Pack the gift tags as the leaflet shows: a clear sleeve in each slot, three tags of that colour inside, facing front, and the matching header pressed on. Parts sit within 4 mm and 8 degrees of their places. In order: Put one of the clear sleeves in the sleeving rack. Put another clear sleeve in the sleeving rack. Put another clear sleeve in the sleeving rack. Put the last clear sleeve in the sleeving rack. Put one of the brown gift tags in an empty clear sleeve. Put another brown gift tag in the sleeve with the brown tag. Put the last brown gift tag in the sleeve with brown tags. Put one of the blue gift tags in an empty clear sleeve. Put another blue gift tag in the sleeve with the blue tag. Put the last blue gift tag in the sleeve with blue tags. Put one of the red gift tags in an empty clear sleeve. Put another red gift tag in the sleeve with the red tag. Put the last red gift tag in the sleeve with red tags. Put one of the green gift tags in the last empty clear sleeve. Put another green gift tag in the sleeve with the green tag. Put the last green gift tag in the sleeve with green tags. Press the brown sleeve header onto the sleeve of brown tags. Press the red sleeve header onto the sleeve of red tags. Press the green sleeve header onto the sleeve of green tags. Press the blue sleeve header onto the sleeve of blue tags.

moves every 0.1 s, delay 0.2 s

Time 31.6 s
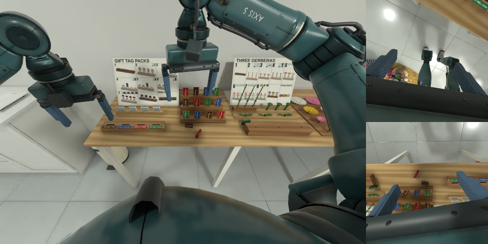C545 R504546326498600501402498479110e575517319 L429561316500600501597499522110e380539268 E488545

hold
B503502501
B511506505
B522512510
B534517514
B543522518
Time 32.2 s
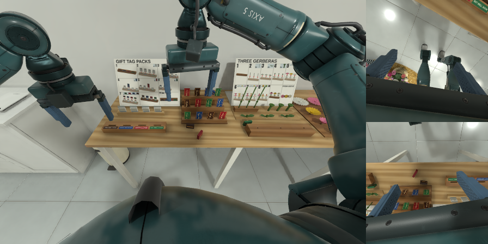C545 R504546326498600501402498479110e576517318 L429561316500600501597500522110e381540268 E488545

B550527521
B555530524
B557531525
B557531525
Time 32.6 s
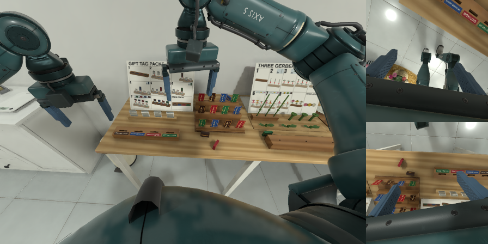C545 R504546326498600501402498479110e578517316 L429561316500600501597500522110e383539266 E488545

B555530523
B551528522
B545524520
B536519516
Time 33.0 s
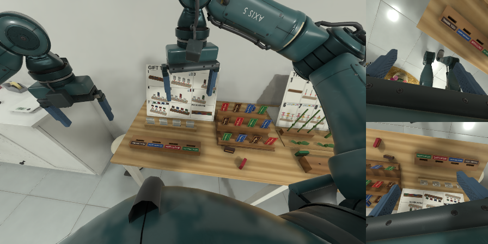C545 R504546326498600501402498479110e578517316 L429561316500600501597499522110e383539266 E488545

B526514511
B516508506
hold
hold
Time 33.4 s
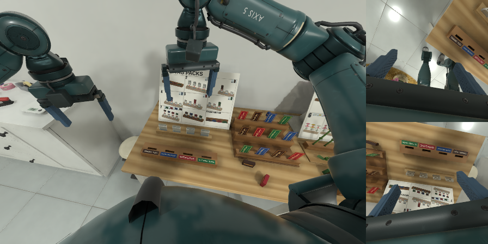C545 R504546326498600500402499479110e576517318 L429561316501600501597499522110e381539267 E488545

hold
hold
hold
hold
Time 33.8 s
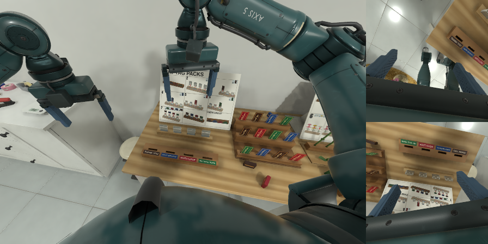C545 R504546326498600501402498479110e575517319 L429561316500600501597499522110e380539268 E488545

hold
E495499
E476495
E452490
E437487
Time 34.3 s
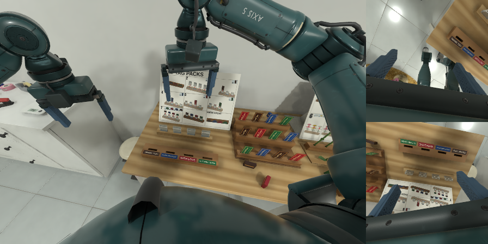C545 R503546326498600501402498479110e575517319 L428561315500600501597499523110e380539268 E487545

E444489
hold
hold
hold
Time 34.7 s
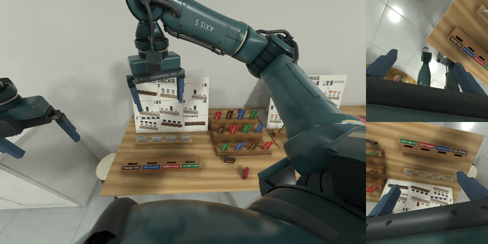C542 R481547323498600500410498457110e551518333 L410562296500600501589499545110e374541238 E474542

hold
hold
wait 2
R495505502500507500460e498495499 L496502495e497496492
R489510504500515500460e497490498 L493504490e494492484
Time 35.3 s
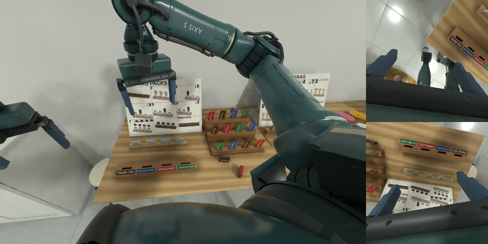C542 R477547322498600500411498454110e548519335 L408562292500600501588499548110e374541234 E472542

R486512505500518500460e495487497 L491505488e493490479
R487512505500518500500e494489496 L491506488e494490480
R487511506500518500500e493494497 L490505488e494490480
R487511506500518500500 L490505488e495491479
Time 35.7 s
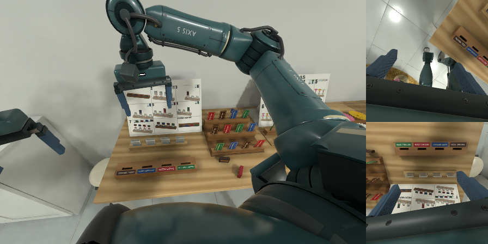C542 R473552324499600500404499472110e546516334 L405564289500600501588499548110e372539228 E472542

R487511506500517500460 L490504489e496491480
R487512505500518501460 L491505488e497492481
R487512506501518501460 L491505488e497496481
R487511506501518500464 L491505488
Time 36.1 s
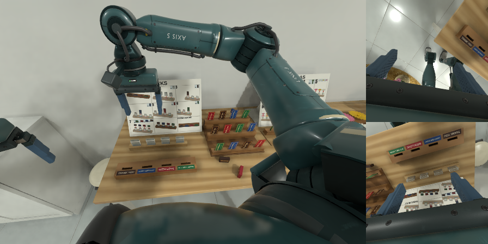C542 R467557327499600500400499498085e543514334 L401567284500600501588499548110e370534220 E472542

R487511506500517500500 L491505489
R486512505500517500500 L490505489
R486512505500518500500 L490505489
R486511505500518500500 L490505488
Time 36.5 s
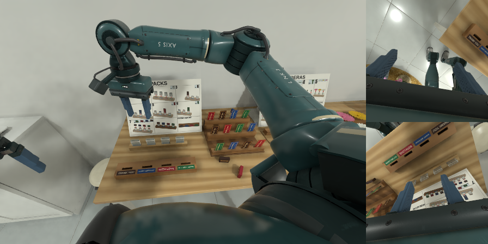C542 R462561330499600501403499524049e538515334 L397569279500600501588499548110e369534212 E472542

R486511505500517501500 L490505488
R486512506500518501500 L490505488
R487512506500518500500 L490505488
R487511507501518500500 L490505488
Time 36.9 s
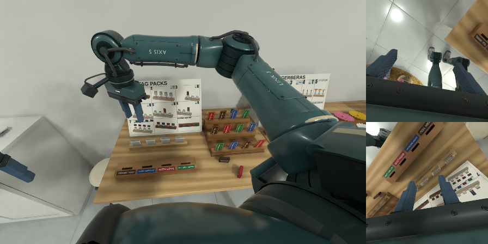C542 R456566332499600501413498548044e532517333 L393571274500600501588499548110e369535206 E472542

R486511506501517500500 L490505488
R487512505500517500500 L491505489
R487512505500518500500 L491505489
R486511506500518500500 L491505488
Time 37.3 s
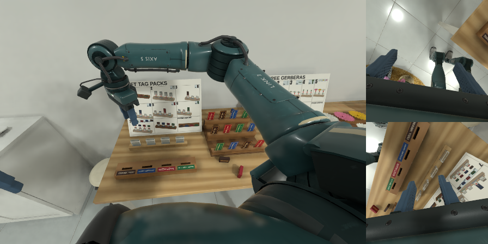C542 R451571335500600502428498570044e527519332 L389573269500600501588499548110e369536199 E472542

R486510506500517501500 L490505487
R487511505501517501500 L490504488
R487512505501518500500 L491504488
R487511505500518500500 L491505488
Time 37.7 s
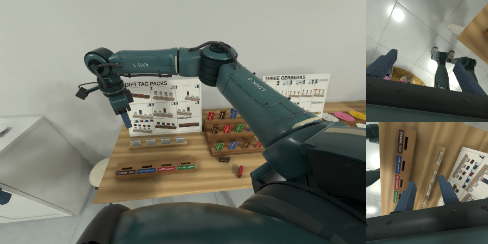C542 R445576337500600502449498586044e521521331 L384575264500600501588499548110e370536192 E472542

R486511506500518500500 L491505488
R486512506500517500500 L491505488
R486512505500517500500 L491505488
R487511504500517500500 L491505489
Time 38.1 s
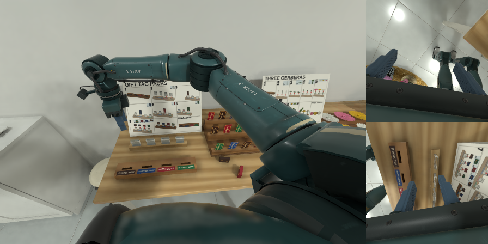C542 R440581340501600502473498596044e515524329 L381577259500600501588499548110e371536186 E472542

R492506503501511501500 L494503493
R497502501
R500500500500500500500
R500500500
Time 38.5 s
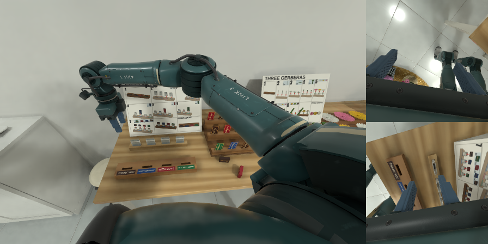C542 R436585341501600502492498600044e509527326 L378579255500600501588499548110e373536181 E472542

hold
R500502500500500500486
R503511502
R505521505
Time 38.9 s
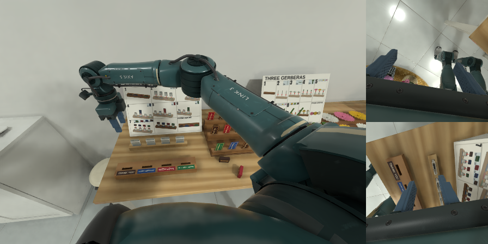C542 R436585341501600502492498600044e509527326 L378579255500600501588499548110e373536181 E472542

R506527507
R506527507
R506527507
R506527507
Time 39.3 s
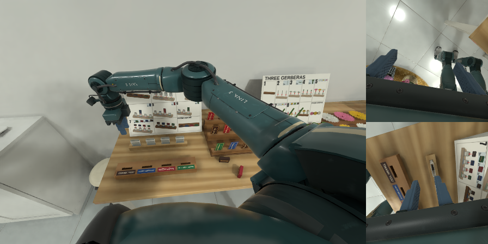C542 R437593343501600502492498600030e510531327 L378579255500600501588499548110e373536180 E472542

R506527507
R506525507
R504516505
R501506502
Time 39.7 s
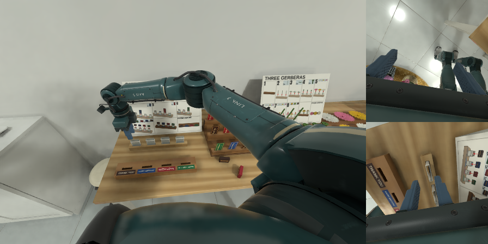C542 R440605346501600502492498600030e511537328 L378579255500600501588499548110e373536181 E472542

hold
hold
R500512500500500500492
R499523501
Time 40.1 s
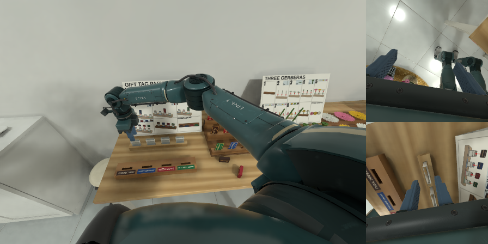C542 R441608347501600502492498600030e512539328 L378579255500600501588499548110e373536181 E472542

R499529501
R499526501
R500516500
hold
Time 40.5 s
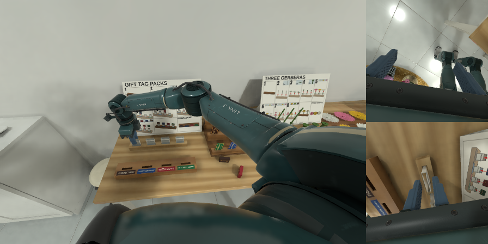C542 R440617347501600502492499600022e510543327 L378579255500600501588499548110e373536180 E472542

R500500500
hold
R500500500500500500493
hold
R500500500500500500493
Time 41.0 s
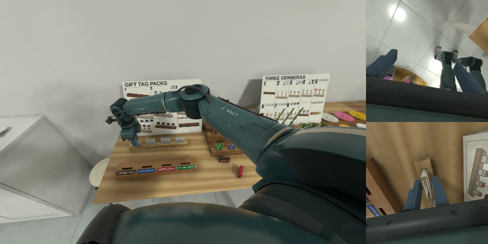C542 R440620347501600502492498600022e510546326 L378579255500600501588499548110e373536181 E472542

R500500500500500500494
R500500500500500500496
hold
hold
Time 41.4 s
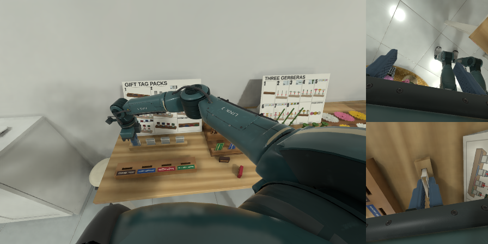C542 R440620347501600502492498600009e510546326 L378579255500600501588499548110e373536181 E472542

R500500500500500500497
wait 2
R499494500
R499487500
R499484500
R499484498
R499482492
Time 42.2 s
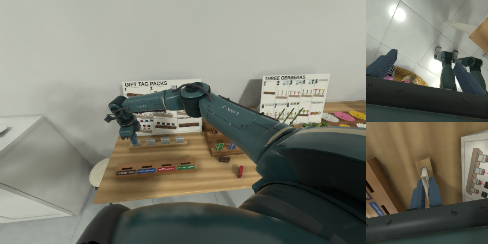C542 R440616347501600502492498600009e510544327 L378579255500600501588499548110e373536181 E472542

R500480483
R500486473
R500493467
R499498464
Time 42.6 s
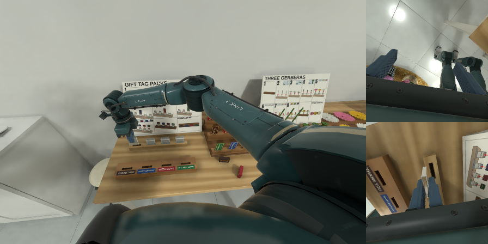C542 R440609342501600502492498600009e512540328 L378579255500600501588499548110e373536181 E472542

R499499463
R499501462
R500502463
R499504468
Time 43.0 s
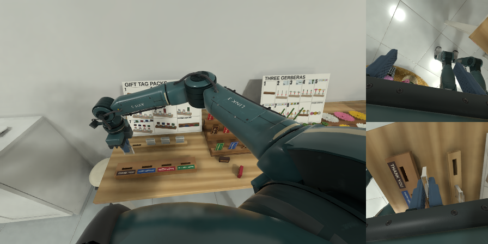C542 R439608327501600502492498600009e513537329 L378579255500600501588499548110e373536181 E472542

R499505476
R500504486
R500501495
hold
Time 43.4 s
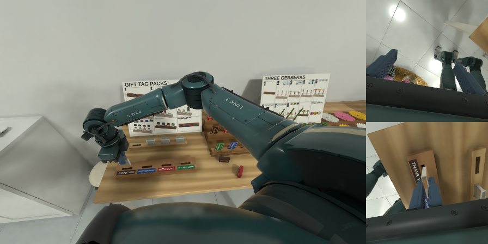C542 R439609315501600502492498600009e511537328 L378579255500600501588499548110e373536181 E472542

hold
R500504500
R500508500
R499511500
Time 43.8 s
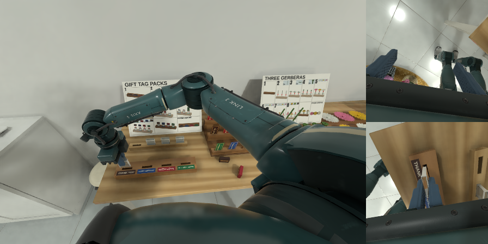C542 R439609314501600502492498600009e510537328 L378579255500600501588499548110e373536181 E472542

R499511500
R500510500
R501508500
R501510500
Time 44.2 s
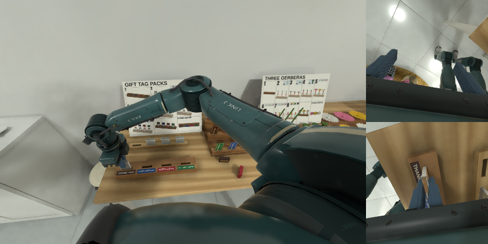C542 R439614314501600502492498600009e510540327 L378579255500600501588499548110e373536181 E472542

R501512500
R500515500500500500504
R500516500
hold
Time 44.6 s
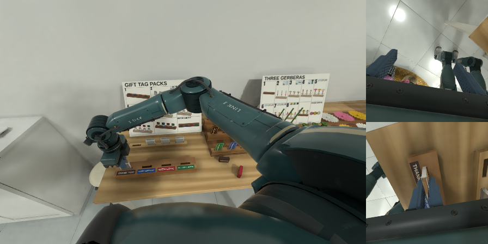C542 R439614315501600502492498600010e510540327 L378579255500600501588499548110e373536181 E472542

hold
hold
R499507500
hold
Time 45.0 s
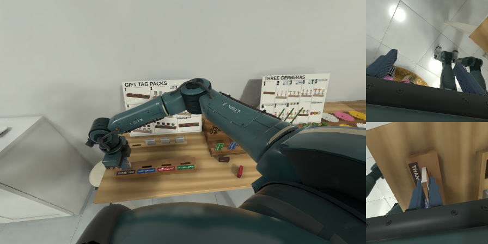C542 R439617315500600502492498600009e510542327 L378579255500600501588499548110e373536181 E472542

hold
hold
R499504499
R499501499
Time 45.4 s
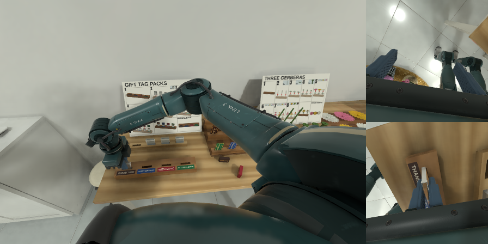C542 R439617315501600502492498600009e510542327 L378579255500600501588499548110e373536181 E472542

R498499500
R499497500
hold
R502498500
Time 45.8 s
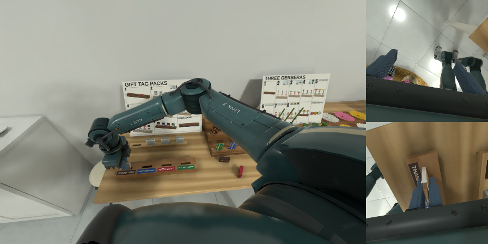C542 R439617314501600502492498600009e510542327 L378579255500600501588499548110e373536180 E472542

R502499500
R503499500
hold
hold
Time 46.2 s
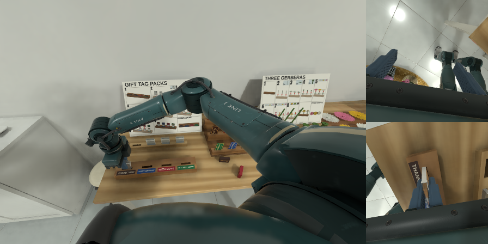C542 R440616314501600502492498600009e511541327 L378579255500600501588499548110e373536181 E472542

hold
R500501500500499499500
hold
R500501500500500499500
R501501500500500498500
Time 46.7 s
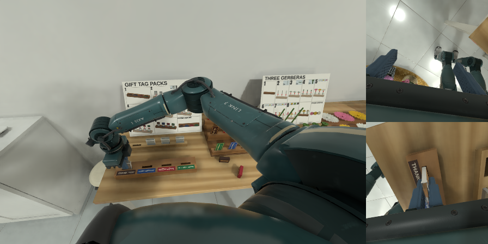C542 R440616314501600502491498600009e511541328 L378579255500600501588499548110e373536181 E472542

hold
R500501499500500497500
R499502499500500497500
R499502499500500497500
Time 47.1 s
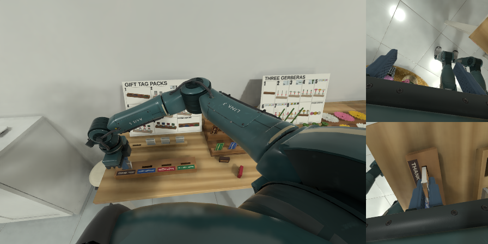C542 R440616314503600502491498600009e510541327 L378579255500600501588499548110e373536181 E472542

R500502500500500497500
R500502500500500496500
R499502500501500496500
R499501500501500496500
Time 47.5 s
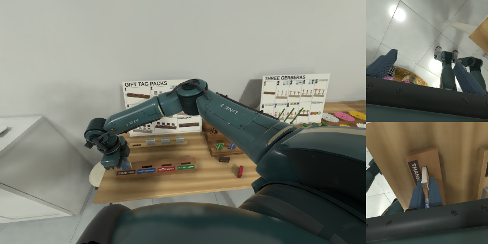C542 R440617314508600502491499600009e507542325 L378579255500600501588499548110e373536181 E472542

R500501500500500496500
R499501500500500496500
R499501500500500496500
R499501500501500497500
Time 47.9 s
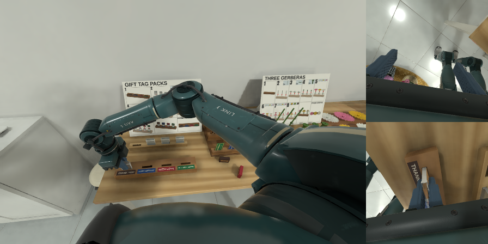C542 R440617314514599503491499600009e504542323 L378579255500600501588499548110e373536181 E472542

hold
hold
hold
R500502500
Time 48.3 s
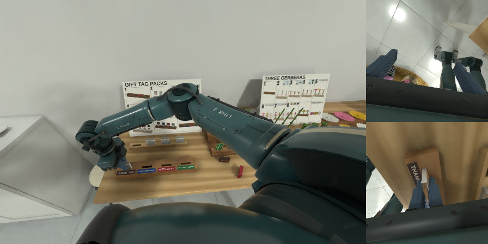C542 R440618314518598503491498600009e501543321 L378579255500600501588499548110e373536181 E472542

R500503500
R500504500
R500504500
R500505499
R500505500
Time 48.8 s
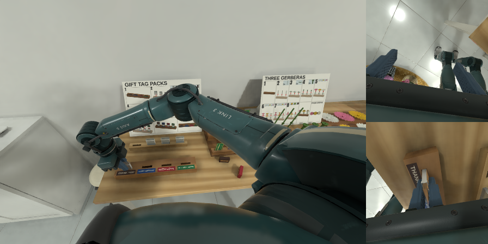C542 R440619314518598503491498600009e501543321 L378579255500600501588499548110e373536181 E472542

R500503500
hold
hold
R500500500500500500514
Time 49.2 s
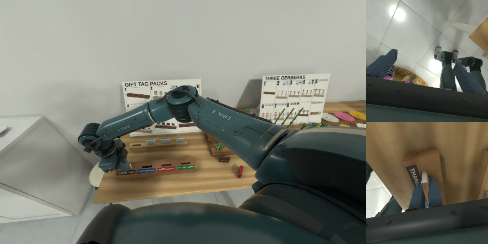C542 R440621314518598504491498600009e501544321 L378579255500600501588499548110e373536181 E472542

R500500500500500499512
hold
hold
hold
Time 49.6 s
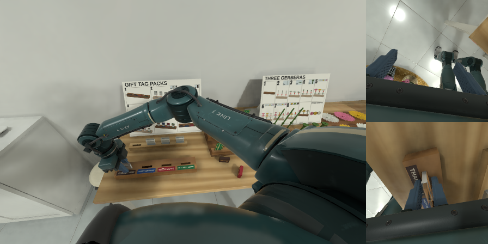C542 R440621314518598504491498600019e501544321 L378579255500600501588499548110e373536181 E472542

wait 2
R500499500499500504500
R500497501499500507500
R500496501499500508500
R499496500500500508500
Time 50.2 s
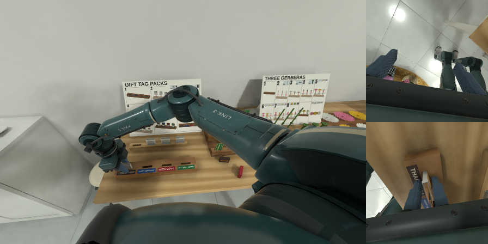C542 R440621314515599503491499600021e502544322 L378579255500600501588499548110e373536181 E472542

R499496500500500508500
R499497500499500508500
R500498500499500505500
hold
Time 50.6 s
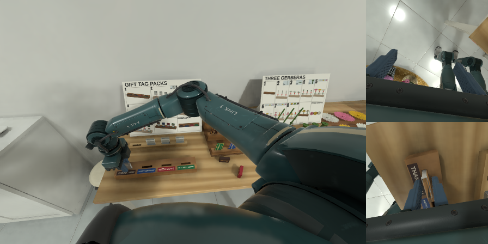C542 R439619314504600503491498600021e508543326 L378579255500600501588499548110e373536181 E472542

hold
hold
R500500500500500500493
hold
R500500500500500500493
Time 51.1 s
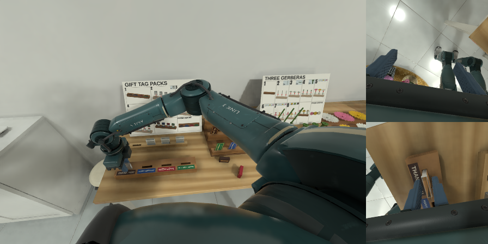C542 R440618314501600502491498600021e510543327 L378579255500600501588499548110e373536181 E472542

R500500500500500500495
R500500500500500500496
hold
hold
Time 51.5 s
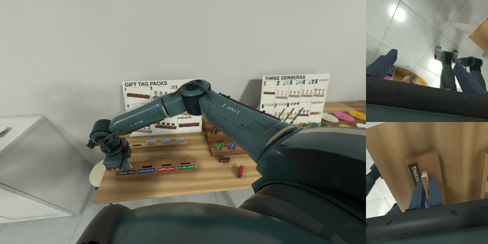C542 R439618314501600502491498600009e510543327 L378579255500600501588499548110e373536181 E472542

R500500500500500500497
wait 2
R500502500
R500503500
R500505500
R500506501
hold
R500506500
hold
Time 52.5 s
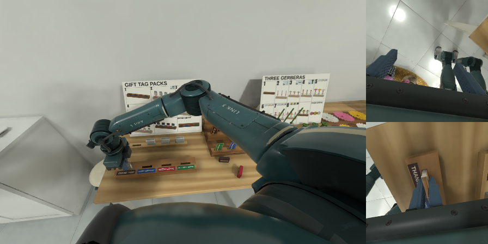C542 R439619315501600502491498600009e510543327 L378579255500600501588499548110e373536181 E472542

hold
R500504500
R500502500
R500500499
R500498499
R500497500
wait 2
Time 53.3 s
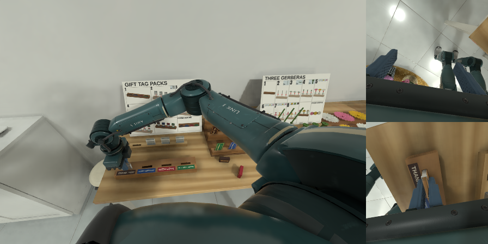C542 R439618314501600502491498600009e510542327 L378579255500600501588499548110e373536180 E472542

hold
R500502500
R500504500
hold
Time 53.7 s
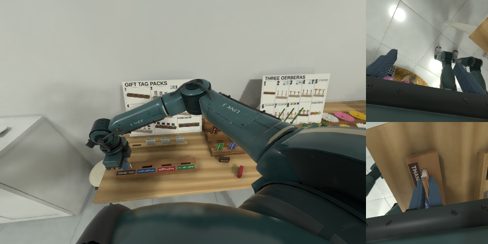C542 R439618314501600502491498600009e510542327 L378579255500600501588499548110e373536181 E472542

hold
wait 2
R500501500500500500516
hold
hold
